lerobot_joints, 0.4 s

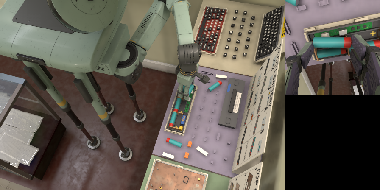R joints -74 113 57 133 51 96 -56, 505 -14 888, 0 0 -100, -20 -98 0, 64. Torso joints 496. Camera 655 -615 1991, -26 41 -87, 94 32 -12
{"j1.pos": -74.1, "j2.pos": 112.7, "j3.pos": 56.7, "j4.pos": 132.5, "j5.pos": 51.1, "j6.pos": 96.3, "j7.pos": -56.1, "grip.pos": 54, "t1.pos": 495.9}

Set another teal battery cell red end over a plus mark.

{"j1.pos": -75.6, "j2.pos": 111.6, "j3.pos": 55.5, "j4.pos": 134.4, "j5.pos": 50.6, "j6.pos": 96.9, "j7.pos": -68.1, "grip.pos": 49, "t1.pos": 496.0}
